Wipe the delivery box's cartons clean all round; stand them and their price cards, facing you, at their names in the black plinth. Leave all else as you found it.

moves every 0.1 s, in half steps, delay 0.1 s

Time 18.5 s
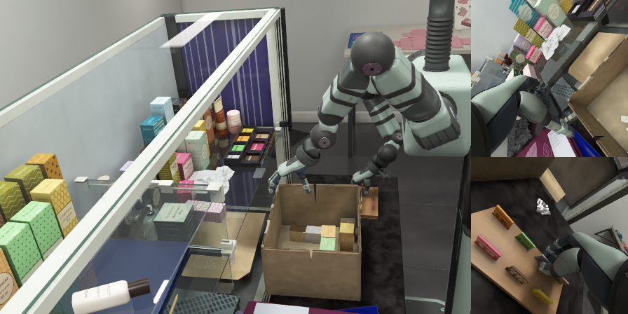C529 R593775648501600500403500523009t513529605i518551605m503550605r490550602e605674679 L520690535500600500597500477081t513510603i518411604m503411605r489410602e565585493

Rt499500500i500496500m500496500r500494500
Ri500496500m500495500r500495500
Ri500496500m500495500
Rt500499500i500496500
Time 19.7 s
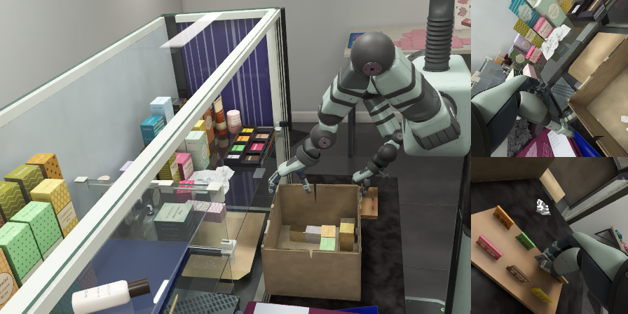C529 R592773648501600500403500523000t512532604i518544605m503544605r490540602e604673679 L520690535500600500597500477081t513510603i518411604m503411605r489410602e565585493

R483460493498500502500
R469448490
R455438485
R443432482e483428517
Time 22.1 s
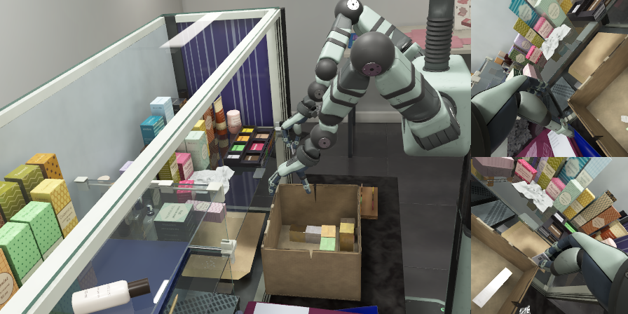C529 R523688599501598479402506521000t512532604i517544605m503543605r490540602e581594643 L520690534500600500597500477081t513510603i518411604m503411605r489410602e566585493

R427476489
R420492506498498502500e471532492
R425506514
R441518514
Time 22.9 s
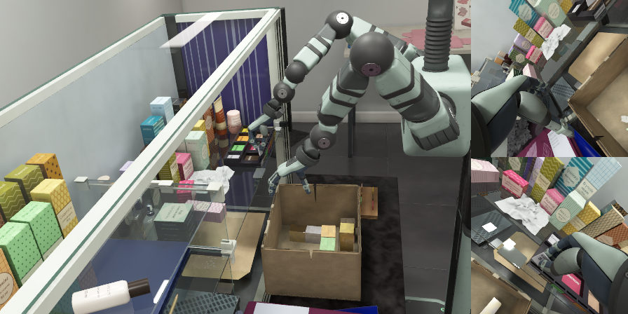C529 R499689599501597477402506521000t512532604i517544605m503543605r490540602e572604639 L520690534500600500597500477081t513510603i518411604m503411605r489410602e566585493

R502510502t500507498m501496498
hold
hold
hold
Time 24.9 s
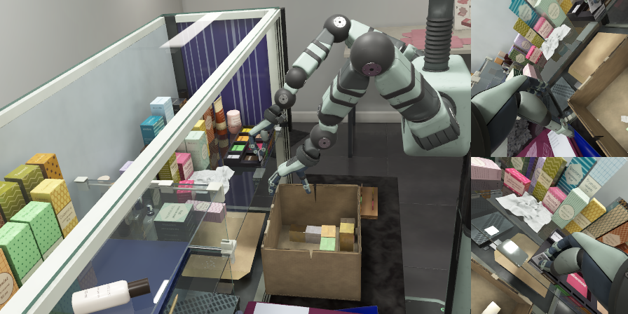C529 R498694600499597474402504517000t512532605i517544605m504543605r490540602e572607642 L520690534500600500597500477081t513510603i518411604m503411605r489410602e566585493

R502498502
hold
R502498502
hold
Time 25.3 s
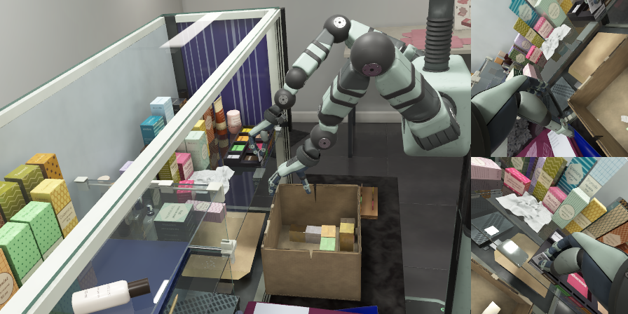C529 R498694600499597475402504517000t512532605i517544605m504543605r490540602e572607642 L520690534500600500597500477081t513510603i518411604m503411605r489410602e566585493

hold
hold
hold
hold
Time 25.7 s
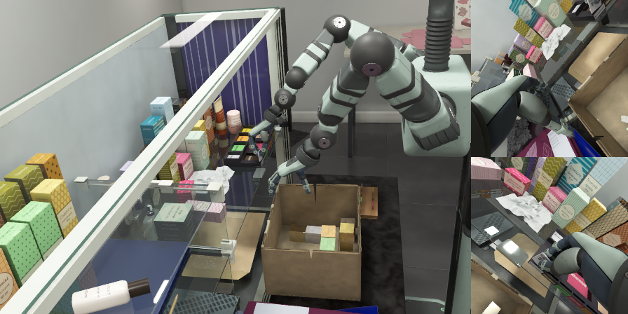C529 R498694600499597474402504517000t512532605i517544605m504543605r490540602e572607642 L520690534500600500597500477081t513510603i518411604m503411605r489410602e566585493

R502500502
R500500502
R500500502
R500502500
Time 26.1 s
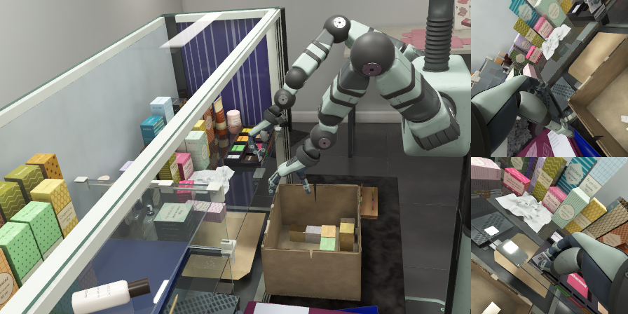C529 R498694600499597474402504517000t512532605i517544605m504543605r490540602e572607642 L520690534500600500597500477081t513510603i518411604m503411605r489410602e566585493

hold
R500500502
hold
R500500502
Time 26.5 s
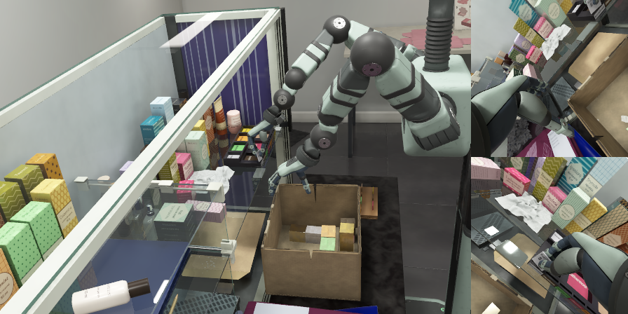C529 R498694600499597474402504517000t513532605i517544605m504542605r490540602e571607642 L520690534500600500597500477081t513510603i518411604m503411605r489410602e566585493

R498500502
hold
R500500502
Rt499507498m500498499
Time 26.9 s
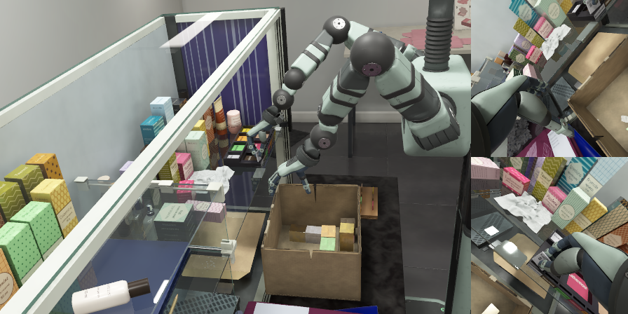C529 R497694600499597474402504517000t513532605i517544605m504542605r490540602e571608641 L520690534500600500597500477081t513510603i518411604m503411605r489410602e566585493

hold
hold
R504500500500500504500
R506500500501500508500
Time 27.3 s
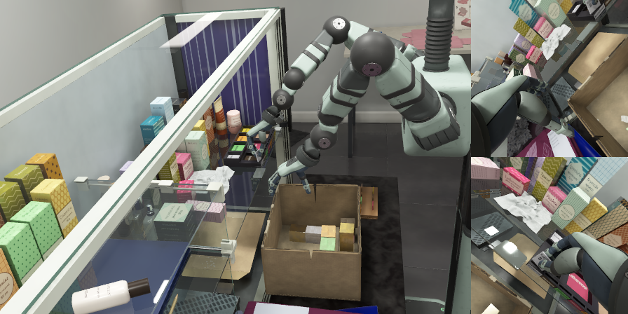C529 R497694600498597475402503517000t512532605i517544605m504542605r490540602e571608642 L520690534500600500597500477081t513510603i518411604m503411605r489410602e566585493

R508502501501500510500
R510504503503502514500
R510504505503502512500
R509500507501502508500
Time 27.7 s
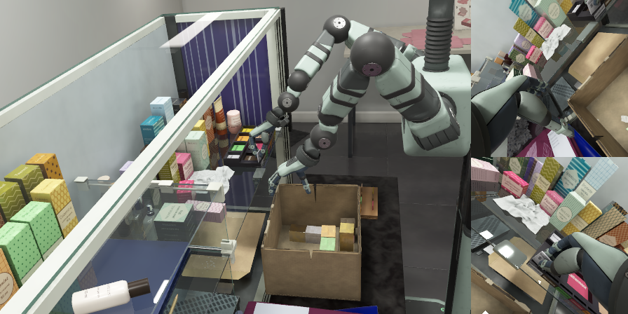C529 R498695600490597476402494518000t512532605i517544605m504543605r490540602e572607643 L520690534500600500597500477081t513510603i518411604m503411605r489410602e566585493

R506498506504502506500
R504500502512500501500
R502500498518500499500
R502500494524500496500
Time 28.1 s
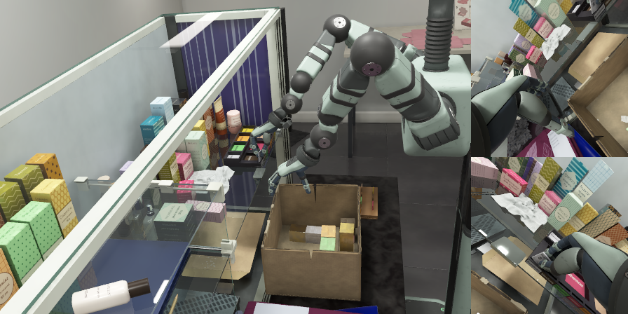C529 R498695601488598484402491518000t512532605i517544605m504543605r490540602e571606639 L520690534500600500597500477081t513510603i518411604m503411605r489410602e566585493

R501500490526500494500
R501502492520500497500
R502504494512500497500
R502508500
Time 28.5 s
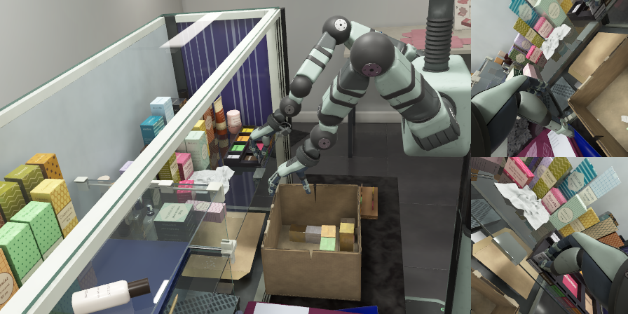C529 R498696600492600499402492517000t512532605i517544605m504543605r490540602e569605629 L520690534500600500597500477081t513510603i518411604m503411605r489410602e566585493

R502508502
R502506502498500502500
R504504502
hold
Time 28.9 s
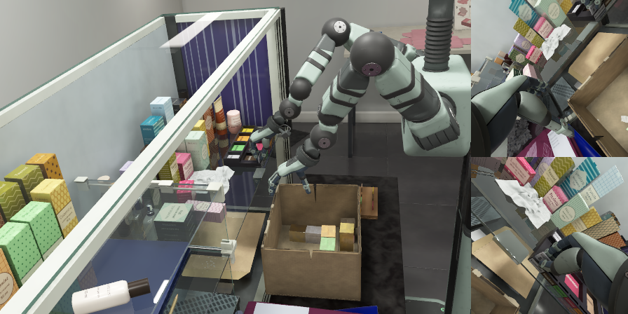C529 R498698600491600499402491517000t512532605i517544605m504543605r490540602e569606629 L520690534500600500597500477081t513510603i518411604m503411605r489410602e566585493

hold
hold
Rt500504499i500498499m500498499
Rt500501500i500499500m500499500
Rt500499500i500501500m500501500r500501500
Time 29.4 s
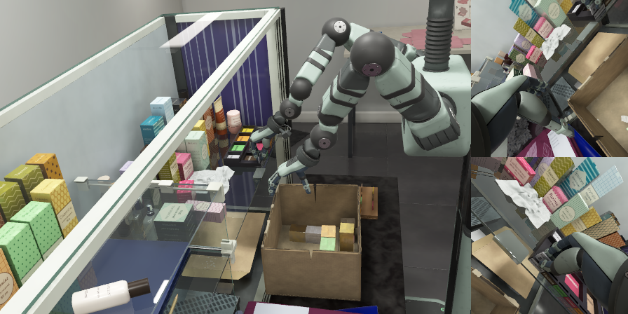C529 R498698600491600499402491517000t512532605i517544605m504543605r490540602e569606629 L520690534500600500597500477081t513510603i518411604m503411605r489410602e566585493

hold
Rt500499500i500501500m500502500r500502500
Rt500499500i500502500m500502500r500502500
R502500500t500495500i500505500m500506501r500505500
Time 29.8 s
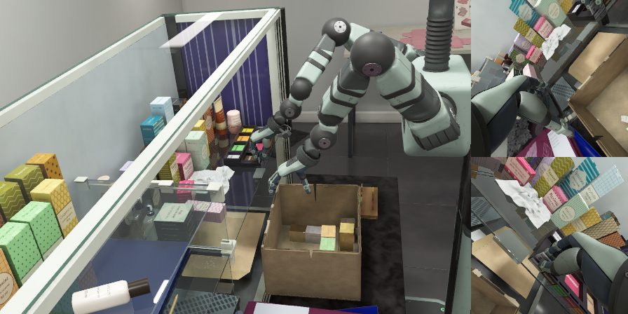C529 R498698600491600499402491517002t512530605i517545605m504544605r490541602e569606629 L520690534500600500597500477081t513510603i518411604m503411605r489410602e566585493

Rt500491499i500508500m500511500r500509500
Rt501491499m500513500r500512500
Rt501497500m500511500
Rt501501500i500503500m500503500
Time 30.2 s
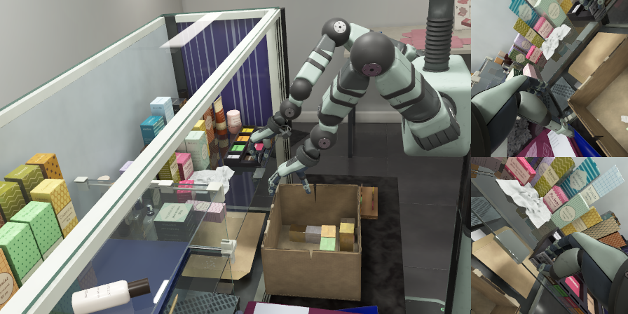C529 R498698600491600499402491517019t512522604i517552605m504555605r490551602e569606629 L520690534500600500597500477081t513510603i518411604m503411605r489410602e566585493

Rm500498500
R502496502t500502500
R502488502
R506478502
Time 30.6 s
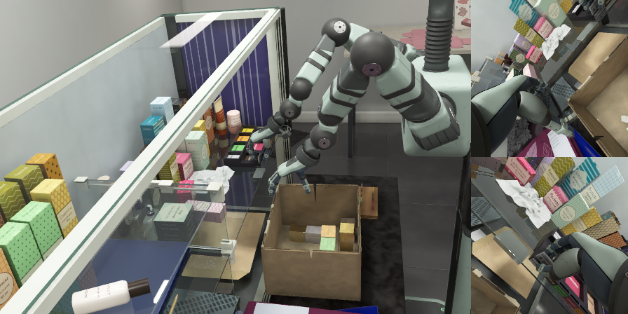C529 R498697600491600499402491517018t513524604i517555605m504555605r490554602e569606629 L520690534500600500597500477081t513510603i518411604m503411605r489410602e566585493

R512470499i500499500
R526464496m500499501
R544462493
R563468489
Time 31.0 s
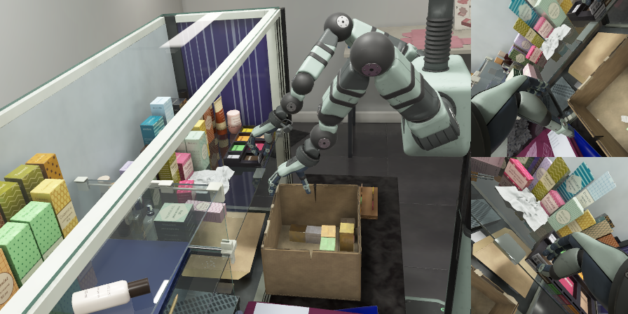C529 R502691599491600499402491517017t513525604i517554605m504555605r490555602e573599630 L520690534500600500597500477081t513510603i518411604m503411605r489410602e566585493

R579478488
R586494498500500498500
R579512512500502496500e513488517
R568530531
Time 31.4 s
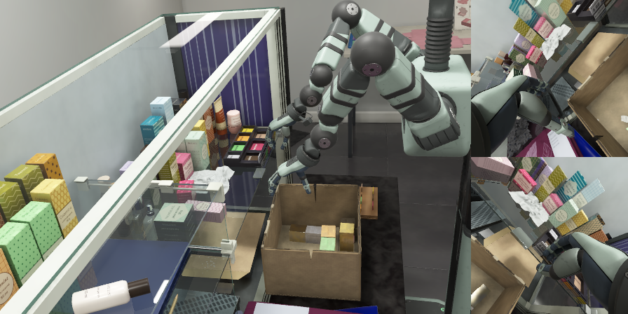C529 R519688597491600499402492517017t513525604i517554605m504554606r490555602e578593632 L520690534500600501597501477081t513510603i518411604m503411605r489410602e566585493

R558548550500502496500
R553560562500502496500
R549564567502502496500
R549564567502502496500
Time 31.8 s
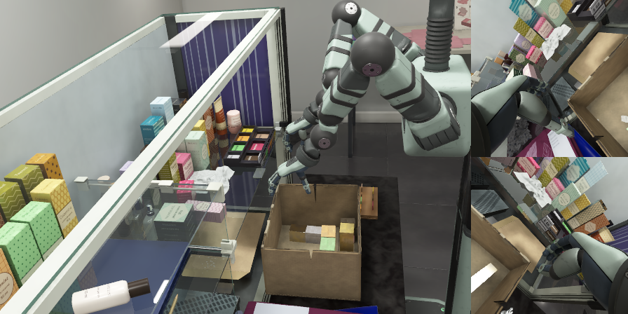C529 R531699609494600499402494518017t513525604i517554605m504554606r490555602e577598640 L520690534500600500597500477081t513510603i518411604m503411605r489410602e566585493

R549562565500504496500
R549564567500504496500
R547564567502502496500e506556576
R549564565502502496500
